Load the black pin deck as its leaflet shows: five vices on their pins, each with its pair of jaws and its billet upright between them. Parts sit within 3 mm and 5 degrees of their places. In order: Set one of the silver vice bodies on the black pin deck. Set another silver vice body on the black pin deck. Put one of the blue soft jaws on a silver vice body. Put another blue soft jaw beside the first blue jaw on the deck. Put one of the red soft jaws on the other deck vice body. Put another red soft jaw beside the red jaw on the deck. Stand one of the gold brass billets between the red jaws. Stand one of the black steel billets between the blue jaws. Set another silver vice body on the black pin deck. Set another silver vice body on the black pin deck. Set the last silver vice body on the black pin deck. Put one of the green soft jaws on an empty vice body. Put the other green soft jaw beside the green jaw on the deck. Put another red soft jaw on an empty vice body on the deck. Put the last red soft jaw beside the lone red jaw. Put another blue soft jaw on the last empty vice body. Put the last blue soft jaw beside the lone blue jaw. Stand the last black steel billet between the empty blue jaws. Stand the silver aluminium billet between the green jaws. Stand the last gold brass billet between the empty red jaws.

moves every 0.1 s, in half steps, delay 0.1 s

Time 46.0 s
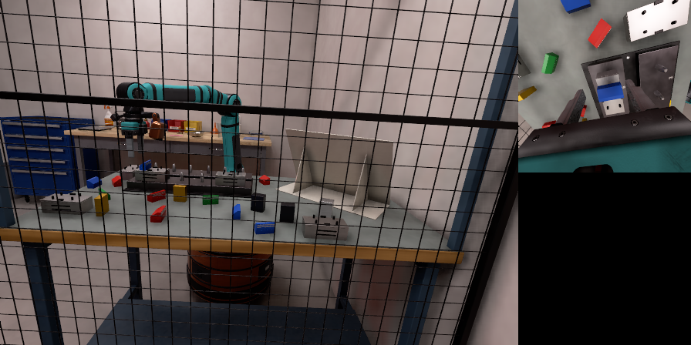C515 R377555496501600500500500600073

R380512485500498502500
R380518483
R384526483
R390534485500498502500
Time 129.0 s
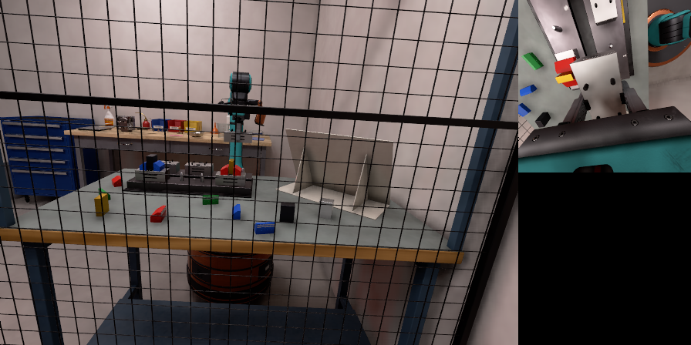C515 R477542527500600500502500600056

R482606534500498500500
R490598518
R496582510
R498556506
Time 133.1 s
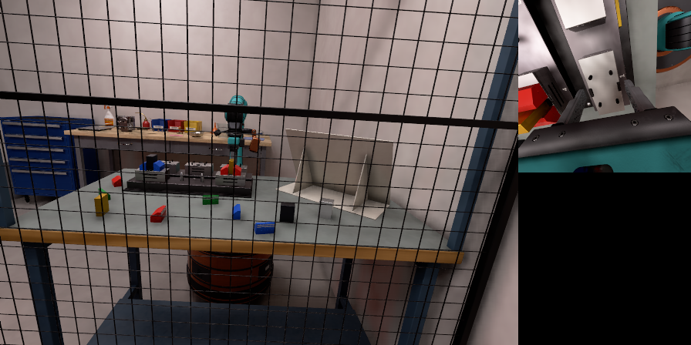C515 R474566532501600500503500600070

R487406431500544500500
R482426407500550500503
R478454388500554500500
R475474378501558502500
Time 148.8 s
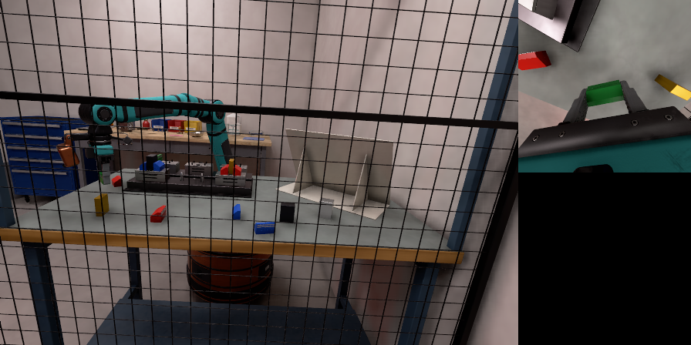C515 R368568462500600500566500425056

R534396567500526500500
R541412585500530500500
R547428598500530500500
R551448607500532500500
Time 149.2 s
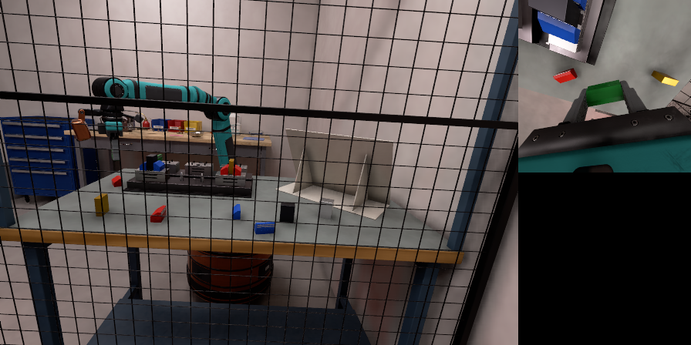C515 R375551476500600500551500414056

R554462612500532500500
R557474614500532500500
R558480616500532500500
R559486615503530499500
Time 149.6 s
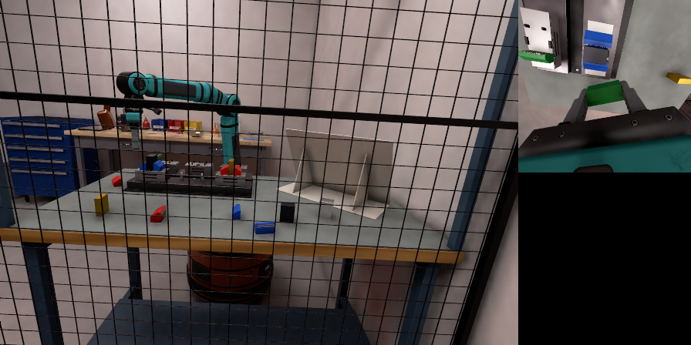C515 R384546494500600499535500406056

R559492616503530499500
R558502615502530501500
R557512615500528500500
R553532608500526500500
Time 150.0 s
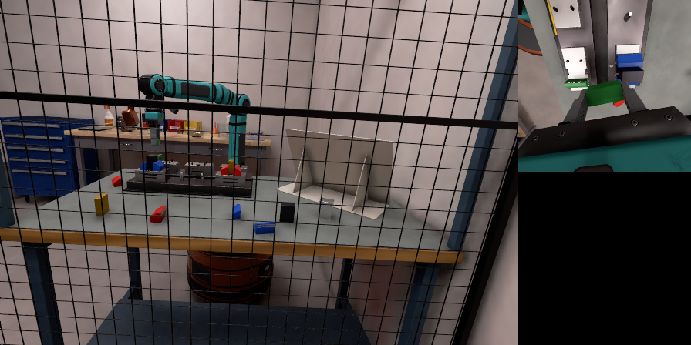C515 R394546515500600500516500401056

R547552594500522500500
R533566568502518500500
R522570539500514500500
R509558518
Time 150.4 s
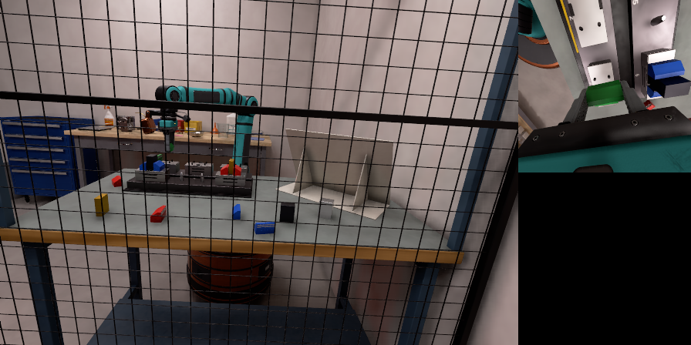C515 R402556531500600500502500400056

R504538508500504500500
R500518504
hold
hold
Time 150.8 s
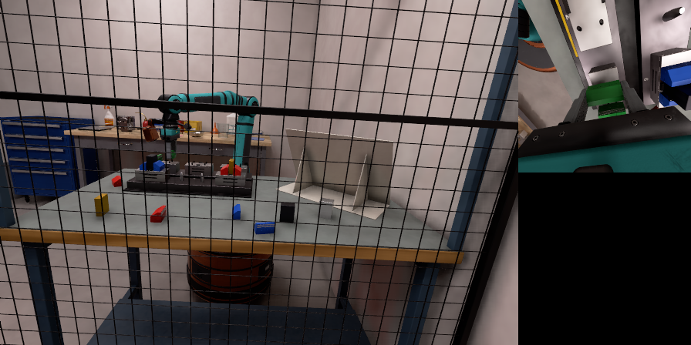C515 R403563532500600500499500400056

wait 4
R498500498
R498504496500502502500
R498512498
R500518500
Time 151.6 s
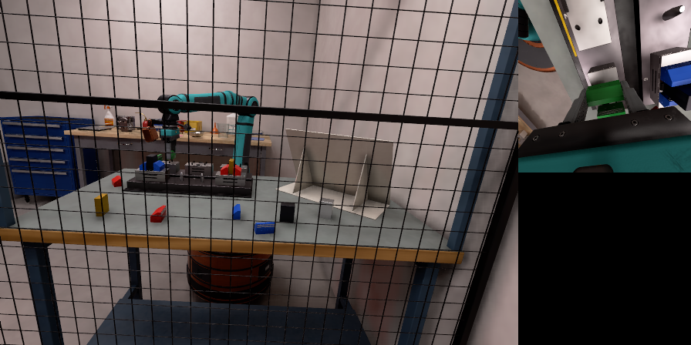C515 R402564531500600500499500400056

R500518502
R502514502
R504512500
R504510500
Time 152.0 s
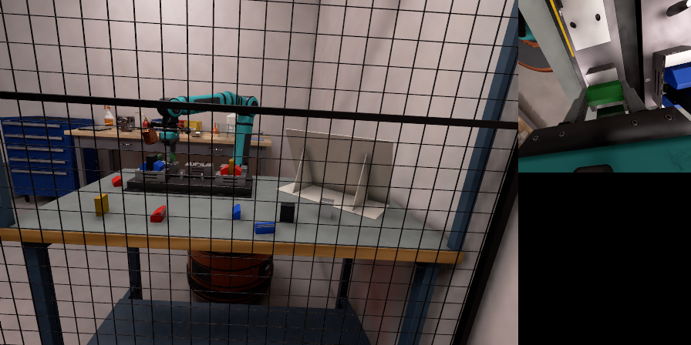C515 R402567531499600501498501400056

hold
hold
R502498502500500500500
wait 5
R502498502
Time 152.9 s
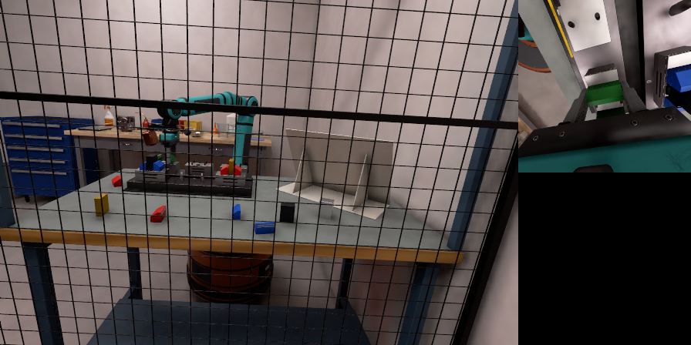C515 R402568531499600501498501400056

hold
R502498502500500500514
hold
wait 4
R502486502
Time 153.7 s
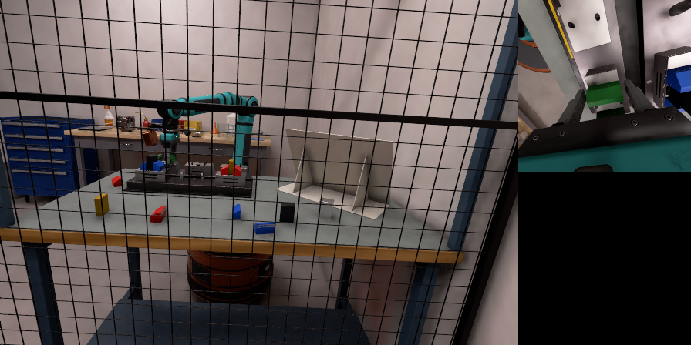C515 R402568531499600501498501400070

R502470500
R498444500498494500500
R486426500500490498500
R456432498500482498500
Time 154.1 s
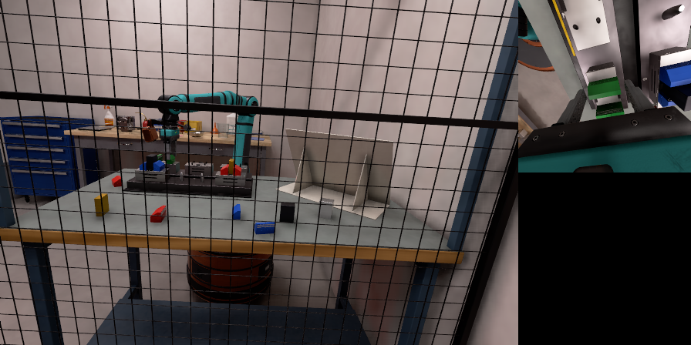C515 R402562531499600500500500400070

R426454493500476500503
R401484482500470500500
R392504468500466500500
R394516449500460500500
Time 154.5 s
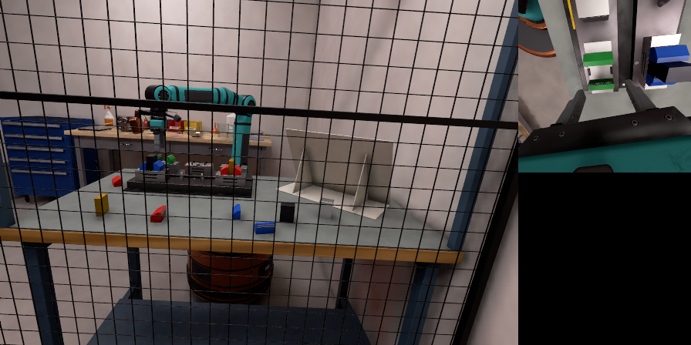C515 R388555528500600500516500401073

R401516432500458500500
R413514417500458500500
R422512407500460500500
R429516405499462502500
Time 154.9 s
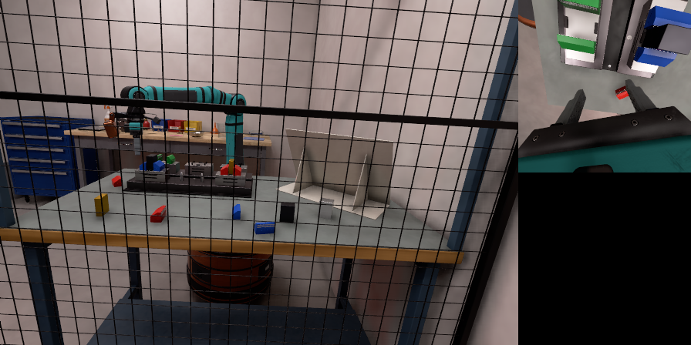C515 R370558515500600500542500409073

R434526409499466502500
R448542426499472502500
R465552448498480499500
R483546475497488500500
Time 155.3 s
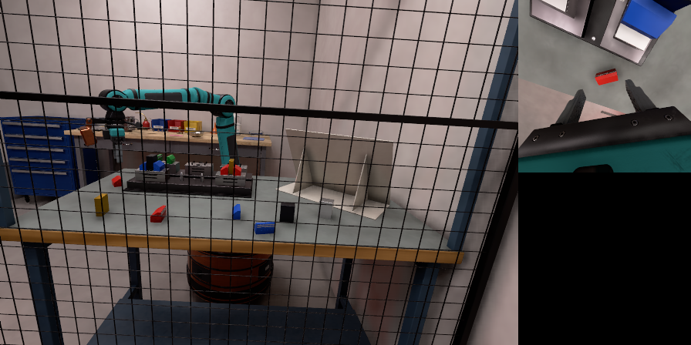C515 R358564499500600501560501420073

R495532494
R500516500
hold
hold
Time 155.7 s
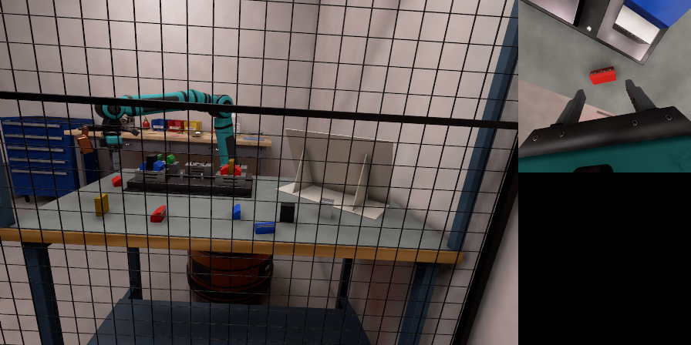C515 R357570497500600500563500422073

hold
hold
R502508504
R503522505500502500500
R502546507
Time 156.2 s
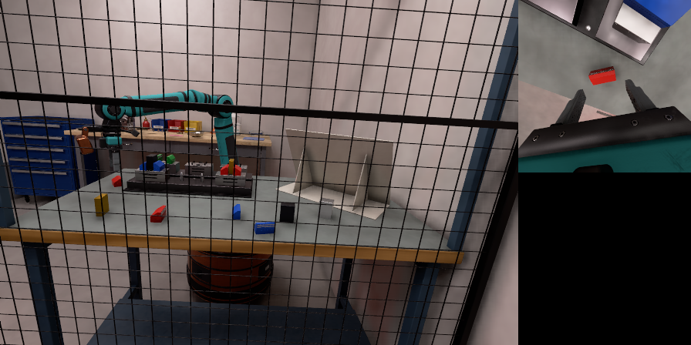C515 R357572497500600500562500422073

R502560507
R501564506
R502556504
R502540504
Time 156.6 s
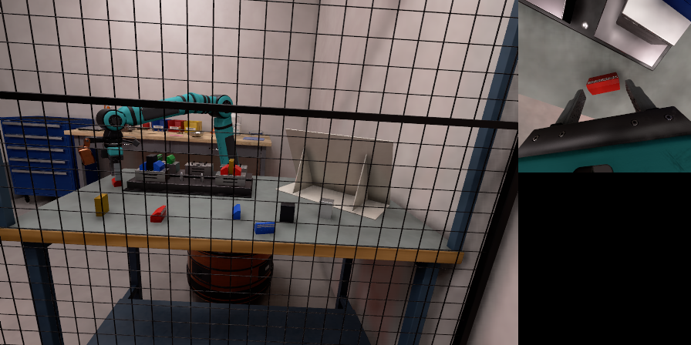C515 R357582497500600500562500421073

R503524502
R503510502
hold
R500498503
